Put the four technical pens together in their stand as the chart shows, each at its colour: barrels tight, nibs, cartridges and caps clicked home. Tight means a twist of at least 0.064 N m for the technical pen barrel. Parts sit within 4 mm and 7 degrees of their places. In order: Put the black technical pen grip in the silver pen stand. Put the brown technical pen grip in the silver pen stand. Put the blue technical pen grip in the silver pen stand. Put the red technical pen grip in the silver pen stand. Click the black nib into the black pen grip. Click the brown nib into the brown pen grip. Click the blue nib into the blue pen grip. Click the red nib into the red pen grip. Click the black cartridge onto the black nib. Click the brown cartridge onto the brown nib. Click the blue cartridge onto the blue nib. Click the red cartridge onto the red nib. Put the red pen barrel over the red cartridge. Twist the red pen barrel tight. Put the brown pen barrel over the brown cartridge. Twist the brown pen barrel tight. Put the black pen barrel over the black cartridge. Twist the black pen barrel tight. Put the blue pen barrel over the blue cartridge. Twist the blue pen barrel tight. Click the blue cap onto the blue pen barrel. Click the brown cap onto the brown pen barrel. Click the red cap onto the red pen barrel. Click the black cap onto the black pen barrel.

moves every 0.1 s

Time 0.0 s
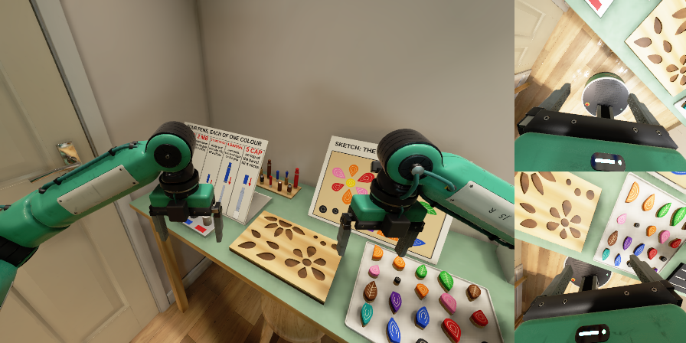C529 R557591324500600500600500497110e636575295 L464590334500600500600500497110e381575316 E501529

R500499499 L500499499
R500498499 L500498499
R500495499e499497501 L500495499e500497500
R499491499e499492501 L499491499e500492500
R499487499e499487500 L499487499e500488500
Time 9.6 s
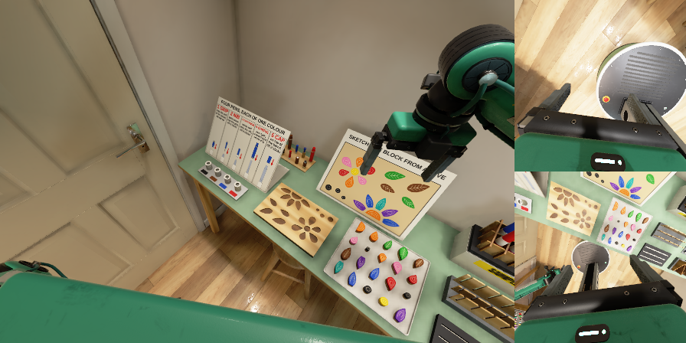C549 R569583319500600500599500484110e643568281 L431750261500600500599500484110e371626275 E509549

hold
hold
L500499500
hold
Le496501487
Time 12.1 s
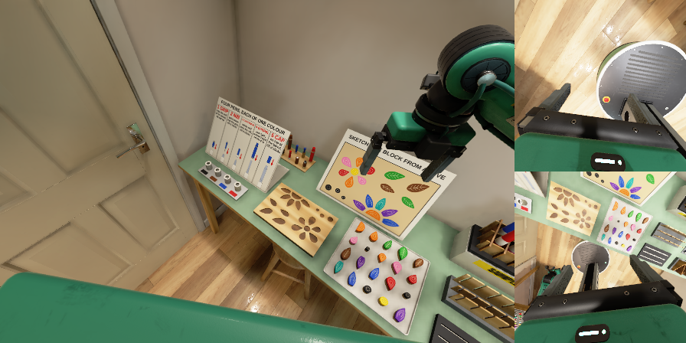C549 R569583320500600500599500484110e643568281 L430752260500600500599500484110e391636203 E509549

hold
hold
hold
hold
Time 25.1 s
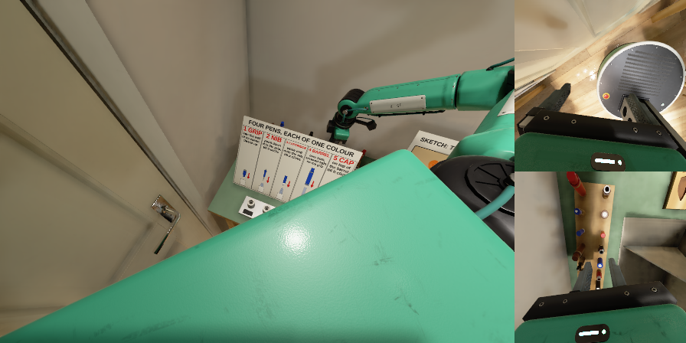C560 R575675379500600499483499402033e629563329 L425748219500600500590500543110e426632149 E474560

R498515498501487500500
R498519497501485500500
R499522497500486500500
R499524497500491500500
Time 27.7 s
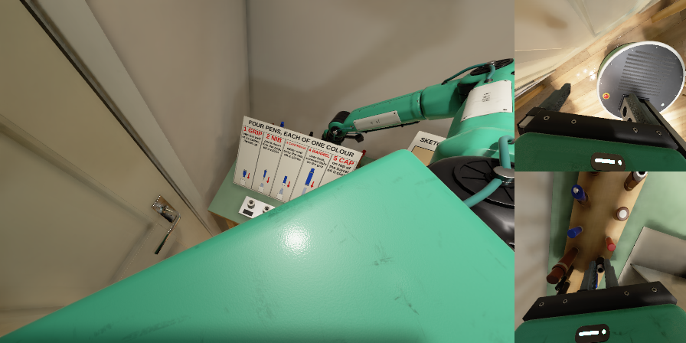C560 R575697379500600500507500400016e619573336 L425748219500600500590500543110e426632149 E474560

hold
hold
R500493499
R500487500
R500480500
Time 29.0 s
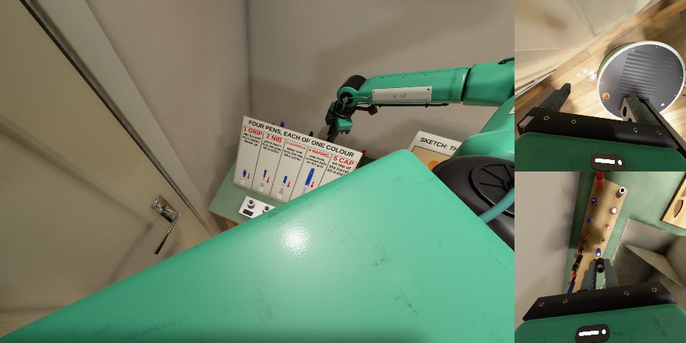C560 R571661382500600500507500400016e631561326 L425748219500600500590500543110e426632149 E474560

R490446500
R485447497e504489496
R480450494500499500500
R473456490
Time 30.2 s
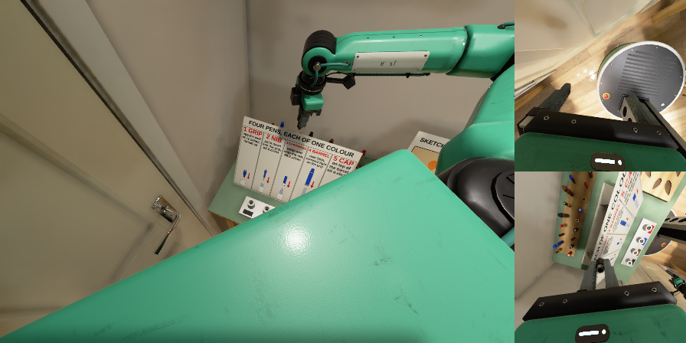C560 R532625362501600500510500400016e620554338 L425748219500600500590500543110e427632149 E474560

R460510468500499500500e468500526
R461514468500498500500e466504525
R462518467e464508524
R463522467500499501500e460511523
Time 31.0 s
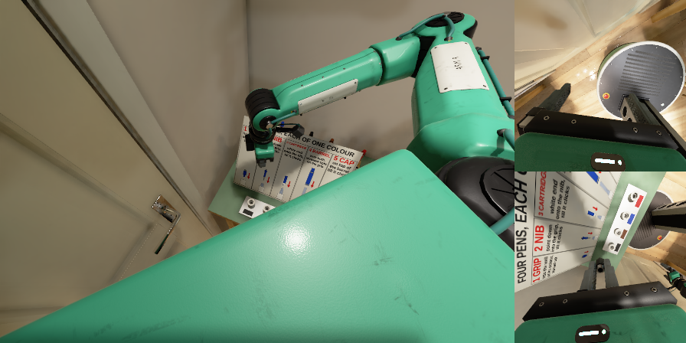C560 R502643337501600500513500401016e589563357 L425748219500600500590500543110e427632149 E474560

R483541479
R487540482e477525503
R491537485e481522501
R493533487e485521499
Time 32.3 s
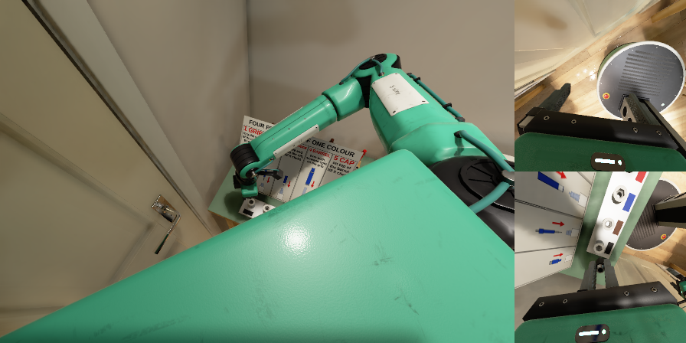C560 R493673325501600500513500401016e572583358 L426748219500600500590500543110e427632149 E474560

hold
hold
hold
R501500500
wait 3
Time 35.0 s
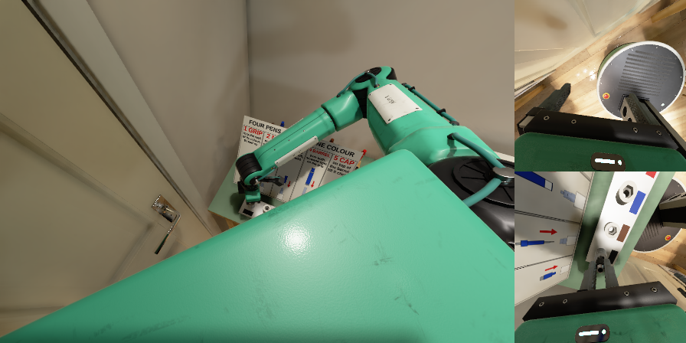C560 R495686326500600499512499401016e572590356 L425748219500600500590500543110e427632149 E474560

R499504498
R500504499
R501505499e497500500
R501505499
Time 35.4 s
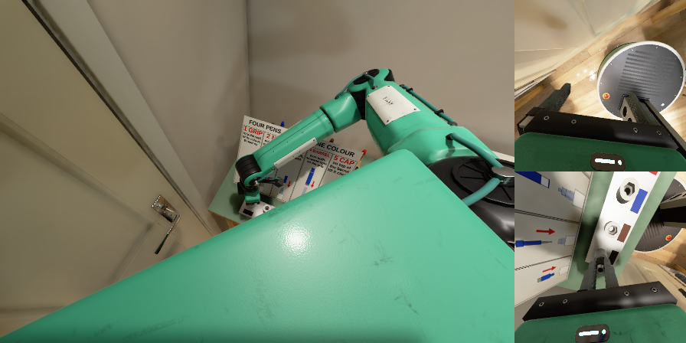C560 R494688326500600499512499401016e571590355 L425748219500600500590500543110e427632149 E474560

R500505499
R500504499
hold
R501501499
hold
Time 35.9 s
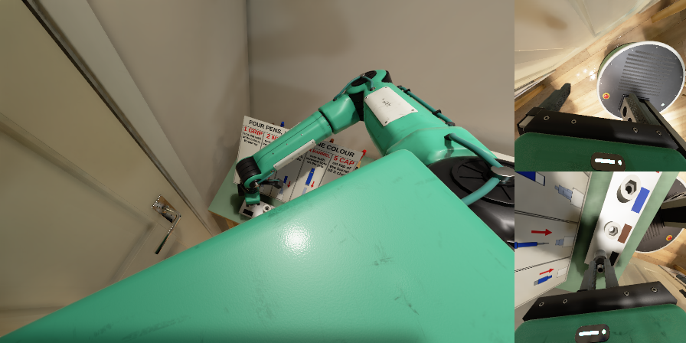C560 R494690326500600499512499401016e571591355 L426748219500600500590500543110e427632149 E474560

R501502500
R501499500
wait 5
R500500499
R500502499
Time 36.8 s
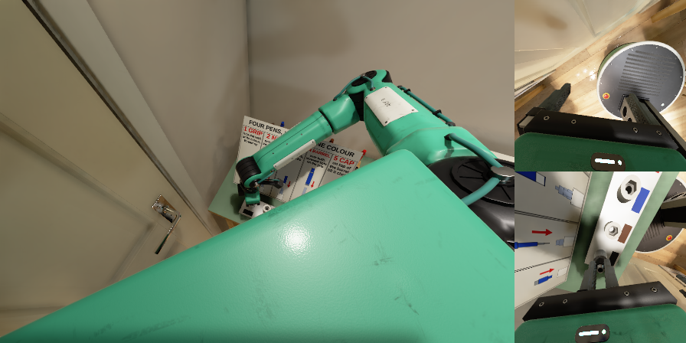C560 R494690326500600499512499401016e571591355 L426748219500600500590500543110e427632149 E474560

R500503499
hold
hold
R500501499
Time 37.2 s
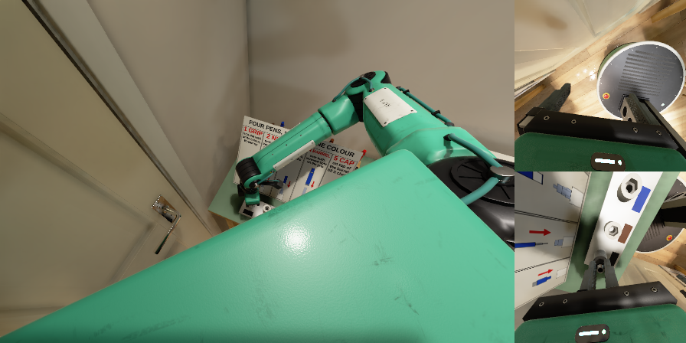C560 R494691326500600499512499401016e571592355 L426748219500600500590500543110e427632149 E474560

R500502499
R500502499
R501502500
R501502500
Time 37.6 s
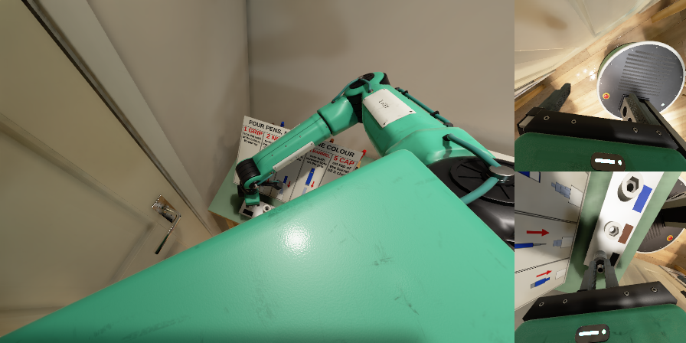C560 R494692326500600499512499401016e570593355 L426748219500600500590500543110e427632149 E474560

R501502499
R500503499
R500503499
R501503500
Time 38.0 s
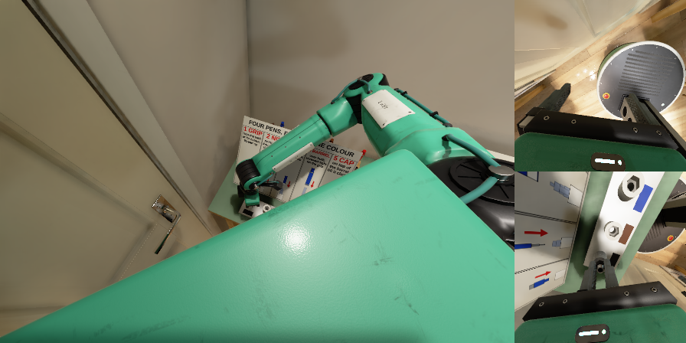C560 R494693326500600500512500401016e570593355 L425748219500600500590500543110e427632149 E474560

hold
R500503499
R500502500
R501502500
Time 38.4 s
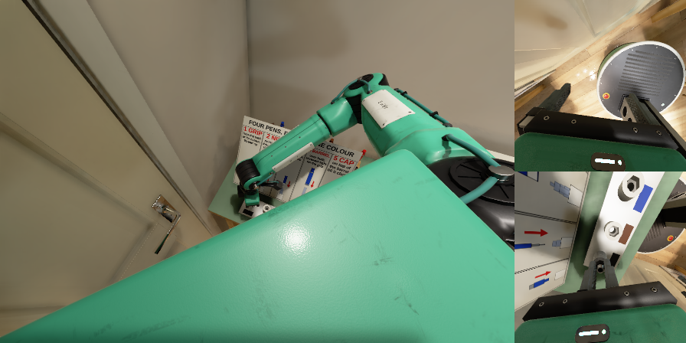C560 R494693326500600500512500401016e570593355 L425748220500600500590500543110e427632149 E474560

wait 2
R502502500
R502502499
R501502498
hold
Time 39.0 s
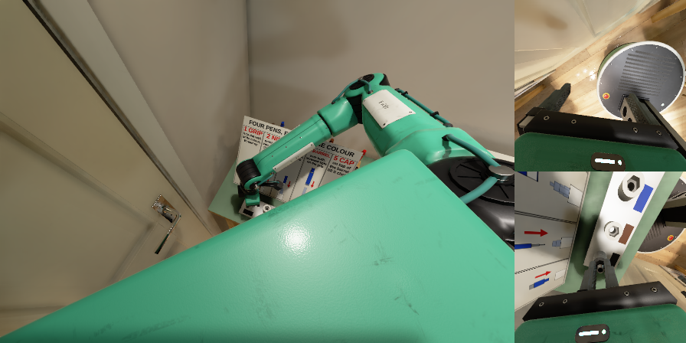C560 R494693326500600500512500401016e570593355 L425748220500600500590500543110e427632149 E474560

R500503499
R500502498
R499502499
hold
R499502500
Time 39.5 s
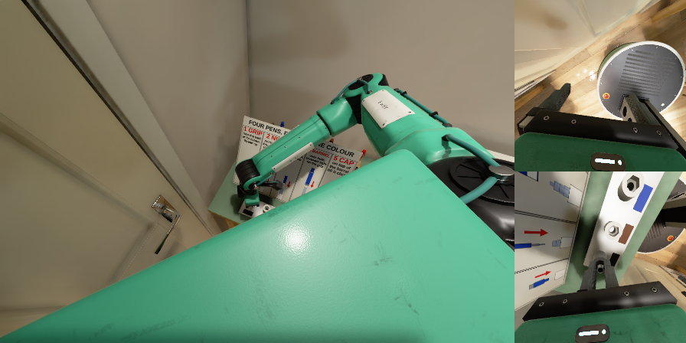C560 R494693326501600500512499401016e570593355 L425748219500600500590500543110e427632149 E474560

R500502501
hold
R500502502
R502502502
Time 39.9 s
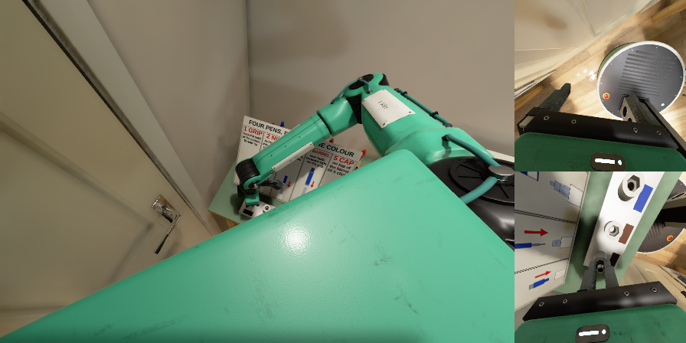C560 R494693326500600499512499401016e570593355 L425748220500600500590500543110e427632149 E474560

R502502501
R503502501
hold
R504502500
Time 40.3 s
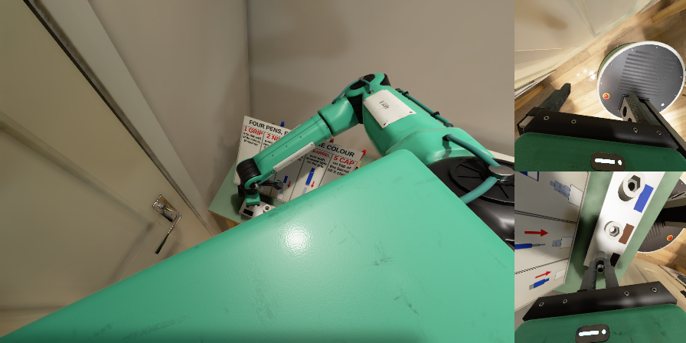C560 R494693326500600499512499401016e571593355 L426748220500600500590500543110e427632149 E474560

R504503499
hold
R505503498
R504503497
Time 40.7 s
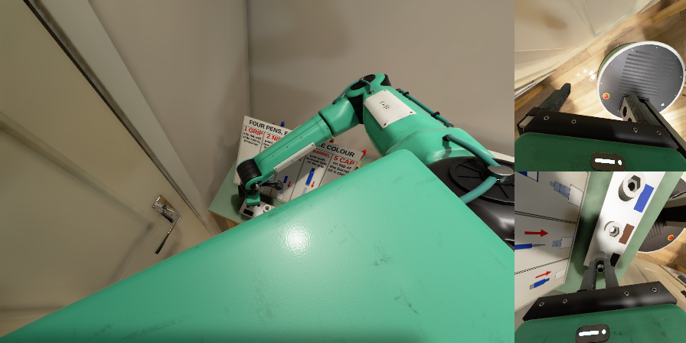C560 R495693326499600500512500401016e571593354 L426748220500600500590500543110e427632149 E474560

R504503496
R503503496
R503503495
R502503495
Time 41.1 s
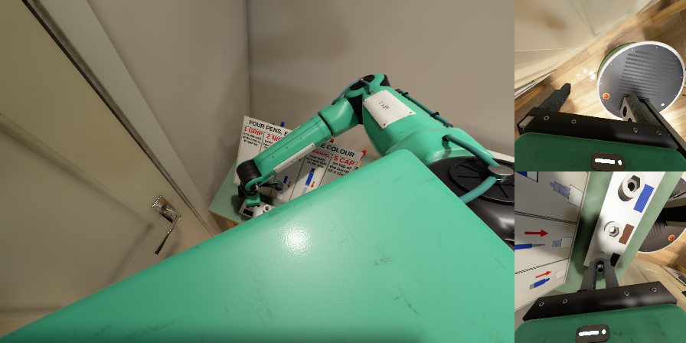C560 R494693326500600500512500401016e571594354 L426748219500600500590500543110e427632149 E474560

R501503494
hold
R500502495
R499502495
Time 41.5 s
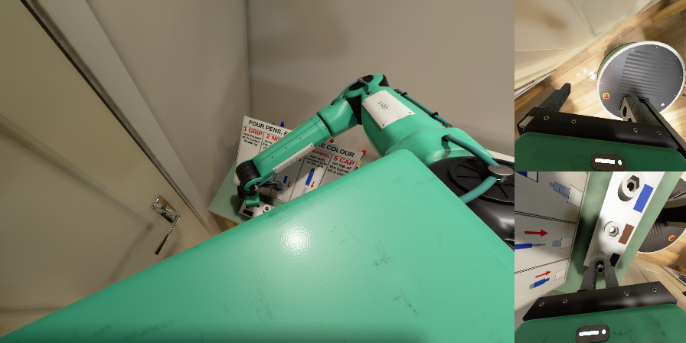C560 R494693326500600501512501401016e570594354 L425748219500600500590500543110e427632149 E474560

R498503495
R498503496
R498502497
R497502497
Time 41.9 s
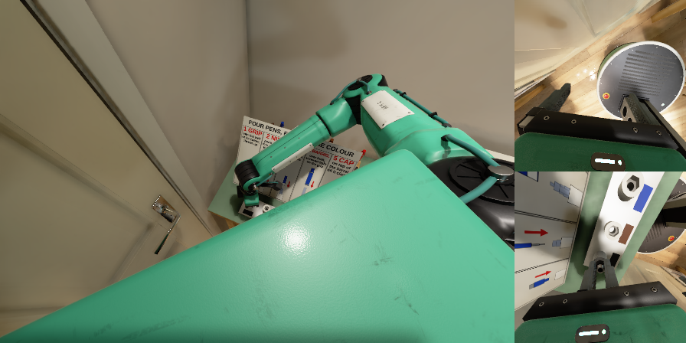C560 R494693326501600500512500401016e569594354 L425748219500600500590500543110e427632149 E474560

R497502498
R497502499
R497502500
R497502501
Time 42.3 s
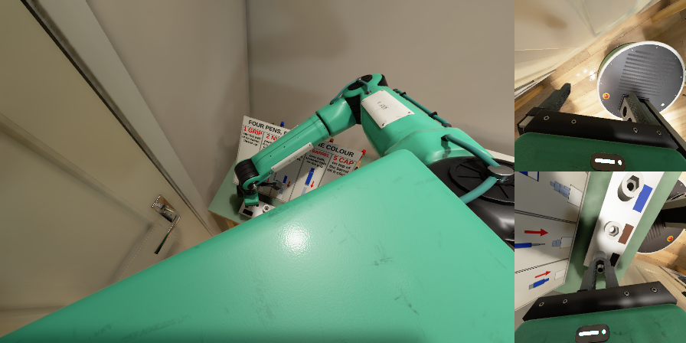C560 R494693326501600499512499401016e569594355 L425748220500600500590500543110e427632149 E474560

R498501502
R499501502
R499502503
R500502503
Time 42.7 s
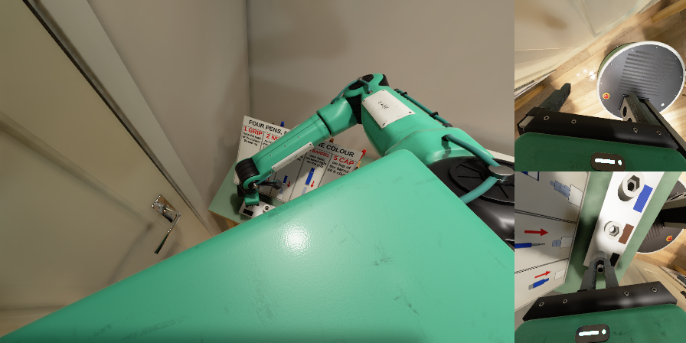C560 R494693327501600499512499401016e570594355 L425748220500600500590500543110e427632150 E474560

R501502503
R502502504
R503502503
R504502503
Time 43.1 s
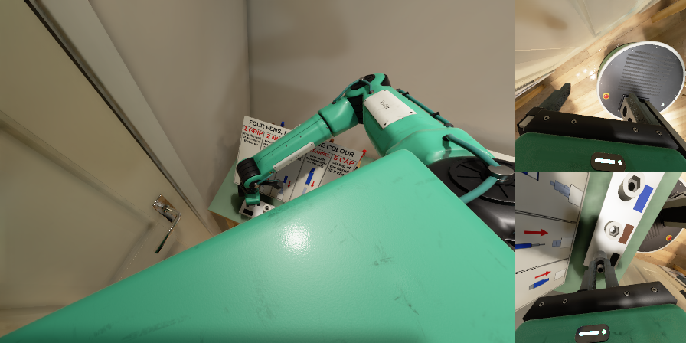C560 R494693327500600498512499401016e571593355 L426748220500600500590500543110e427632150 E474560

R505502502
hold
R506503501
R507503500
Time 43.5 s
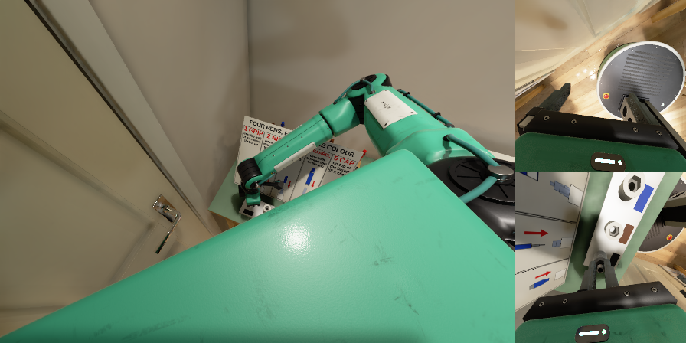C560 R495693327499600499512499401016e572593354 L426748220500600500590500543110e427632149 E474560

hold
R506503499
R505503498
R503504498
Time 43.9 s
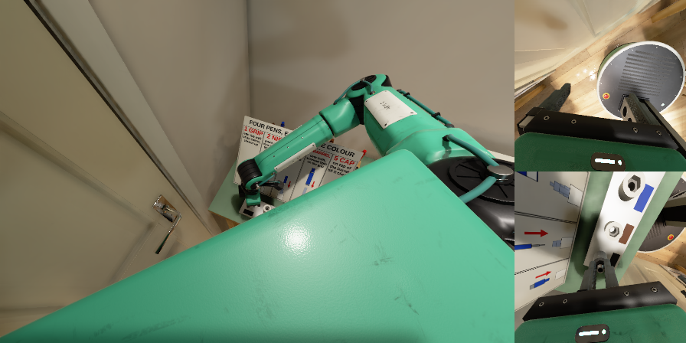C560 R495693326499600500512500401016e572594354 L426748219500600500590500543110e427632149 E474560

R502504497
R501503498
R501503498
R500503498
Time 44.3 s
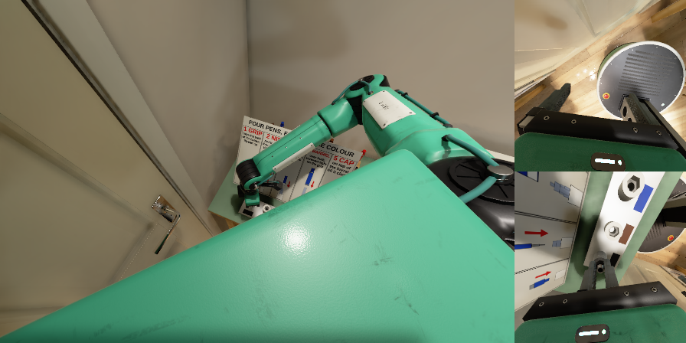C560 R494693326500600500512500401016e570594354 L425748219500600500590500543110e427632149 E474560

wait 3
R500502497
R499502497
R498502497
hold
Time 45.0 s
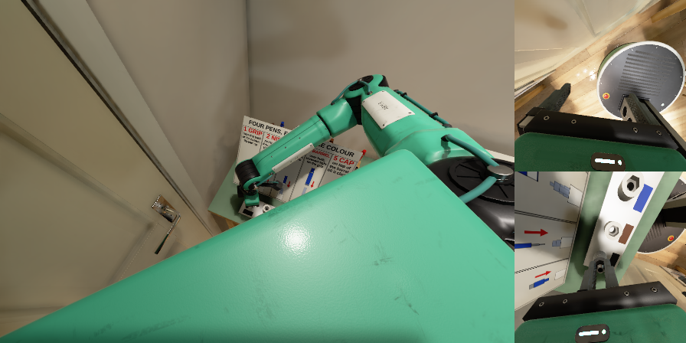C560 R494693326501600500512500401016e570594354 L425748219500600500590500543110e427632149 E474560

R497502496
R495502497
hold
R500499499500500500500
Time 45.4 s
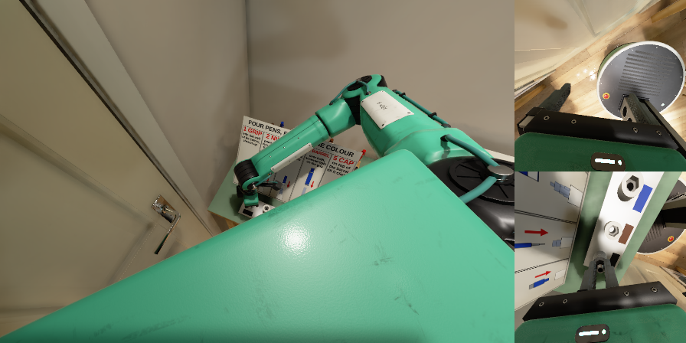C560 R493693326502600500512500401016e569594354 L425748219500600500590500543110e426632149 E474560

hold
hold
hold
hold
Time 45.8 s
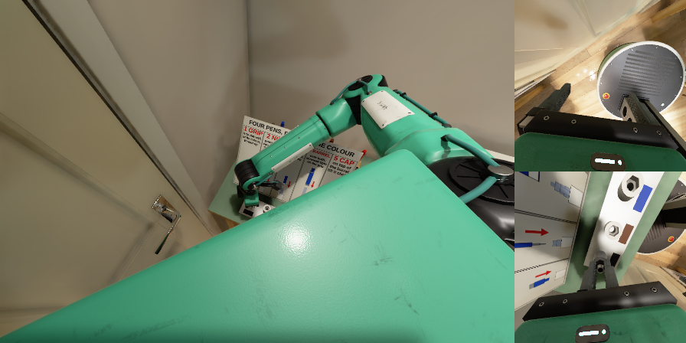C560 R494693326502600500512500401016e570594354 L425748219500600500590500543110e427632149 E474560

R499500499500500502517
R499499499499500502500
R500494499
R501488500500500501500
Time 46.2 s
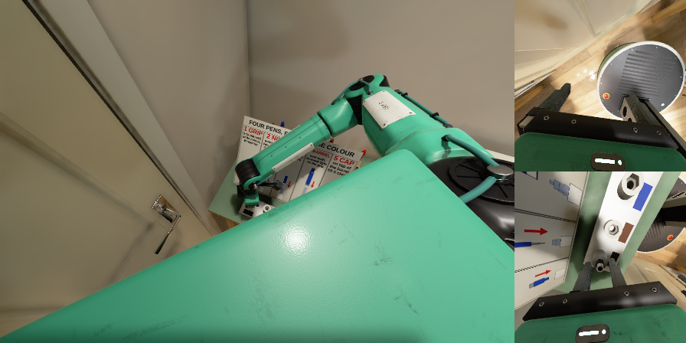C560 R494693326500600499511499401033e571594354 L426748219500600500590500543110e427632149 E474560

R503479501
R506471503
R513463507
R521458510e528469503
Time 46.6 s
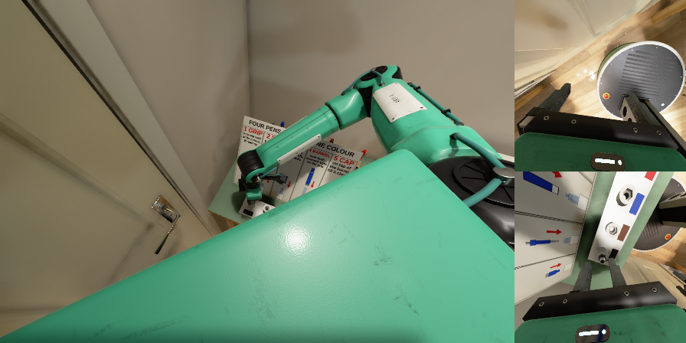C560 R496681328499600500512500401033e576587355 L426748219500600500590500543110e427632149 E474560

R527456513e534466501
R528456514e537467497
R530456515e540469493
R530456515500501499500e540469489
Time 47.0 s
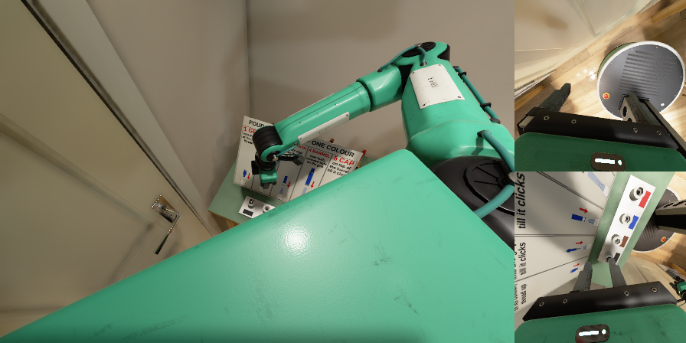C560 R508662334499600500512500401033e592573354 L425748219500600500590500543110e427632149 E474560

R532458516e541471485
R533459518e542472481
R536463517e544476476
R539464518500501500500
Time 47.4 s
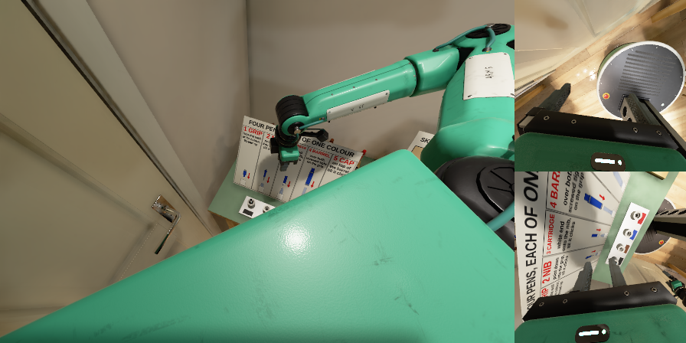C560 R522645341499600500511500401033e610562346 L425748219500600500590500543110e427632149 E474560

R540469520
R541473522
R543479523
R545484523500501499500
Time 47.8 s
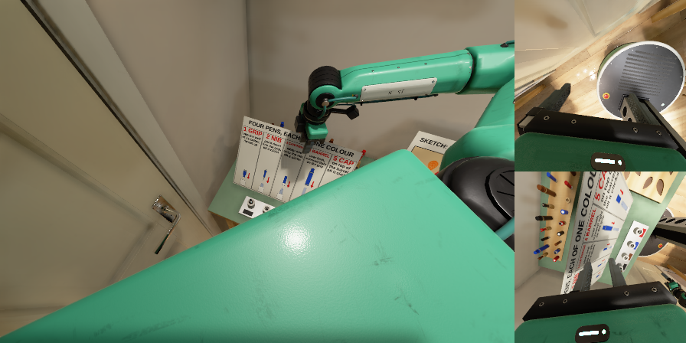C560 R539634350499600500510500400033e627557331 L425748219500600500590500543110e427632149 E474560

R548490522
R550494521
R551498517500501500500
R551500514
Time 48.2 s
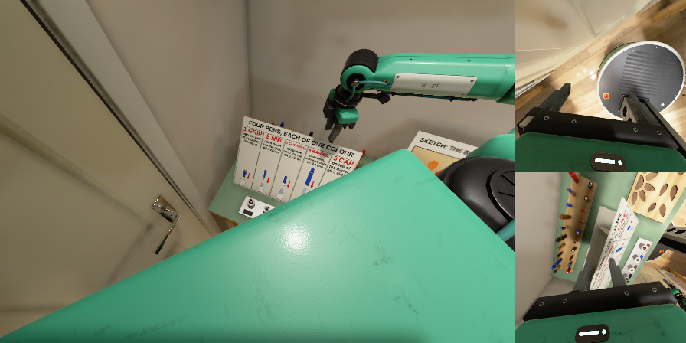C560 R560632359499600499509500400033e639556315 L425748219500600500590500543110e426632149 E474560

R551503512
R551506511e515502469
R551510509500501499500e513502471
R550514506e511502474 Le500500499
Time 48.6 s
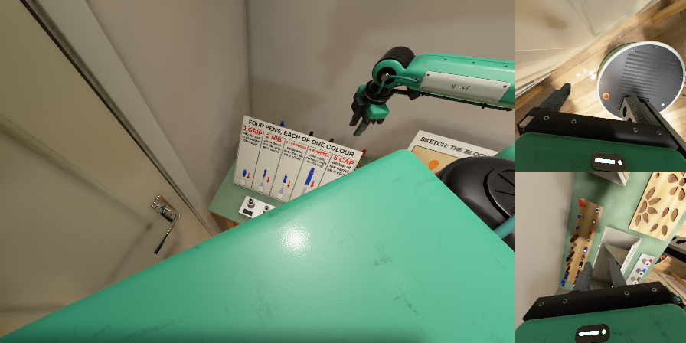C560 R582633365499600499508499400033e646555301 L425747220500600500590500543110e426632149 E474560

R546521505e508500480
R541529504e504500487
R534538501
R526544500
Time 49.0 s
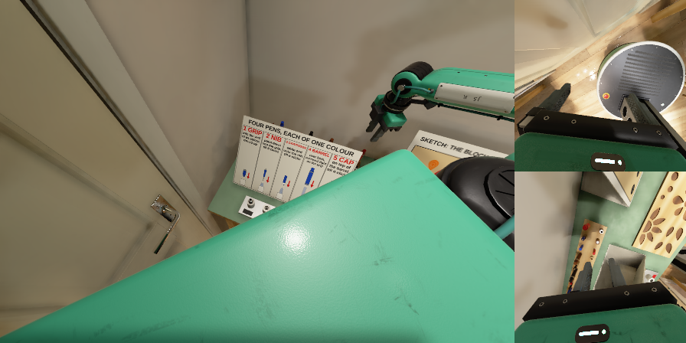C560 R599646366499600499508499400033e648555296 L425747220500600500590500543110e426632149 E474560

R516550496
R508552493
R504553492
R503552494
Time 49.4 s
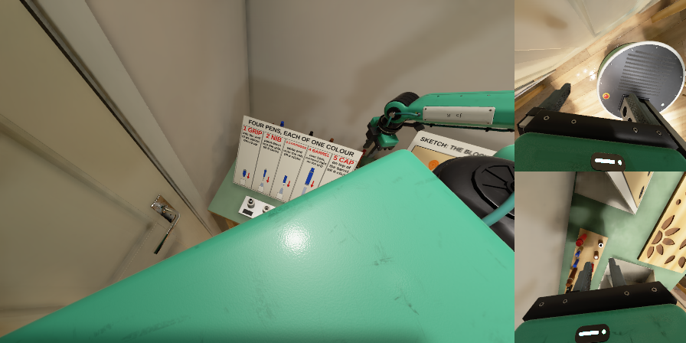C560 R605668364499600499507499400033e645556304 L425747220500600500590500543110e426632149 E474560

R502546496
R500539497
R500530498
R500524499
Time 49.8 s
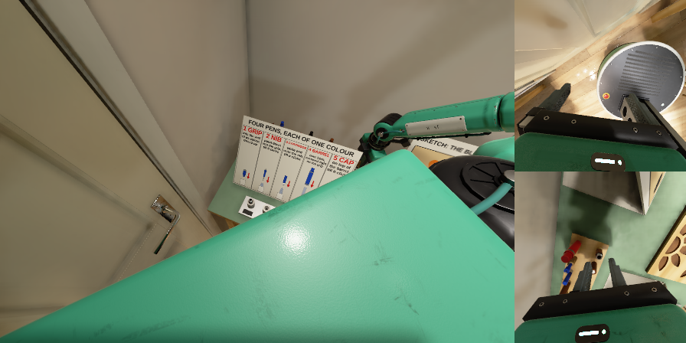C560 R605686363499600499507499400033e639560314 L425747219500600500590500543110e426632149 E474560

R501516500
R500511499
R500505499
R499503499
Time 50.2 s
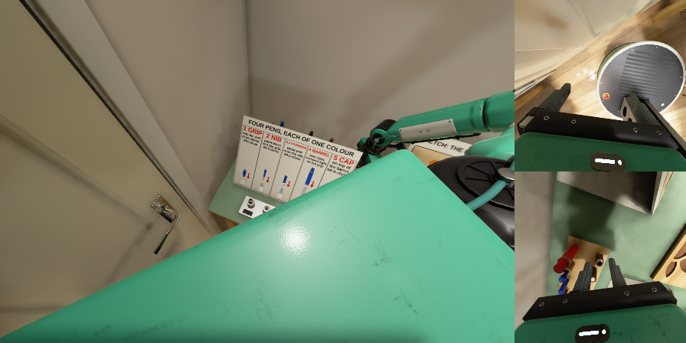C560 R605692363499600499507499400033e637562318 L425747219500600500590500543110e426632149 E474560

hold
hold
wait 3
R499498498
hold
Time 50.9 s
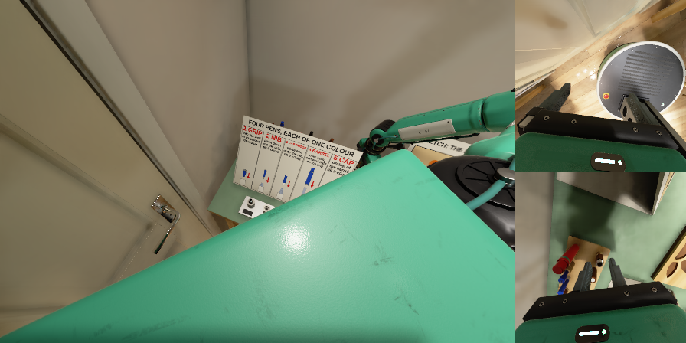C560 R605692363499600499507499400033e637562318 L425747219500600500590500543110e426632149 E474560

hold
hold
R499501499
R500504499501501499500
R500506499
